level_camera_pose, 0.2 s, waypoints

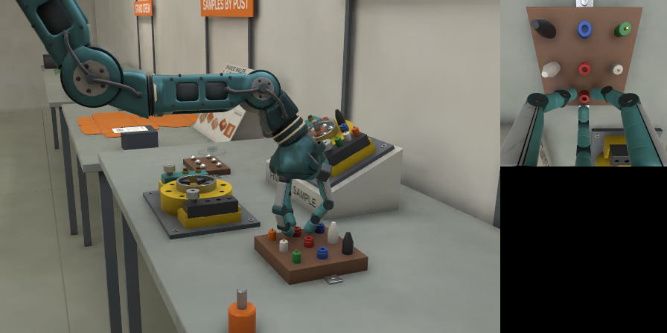R 82 356 902, -1 100 0, -99 -1 15, 27, tips 0 -21 153, 19 11 152, -19 11 153. Base. Camera 400, 0 27 96, 100 0 0
R520589475499600500401499515027t500500500i500500500m500500500 B500500500

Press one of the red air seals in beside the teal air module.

R521589476500600500401500515019t500505500i497498500m503497500
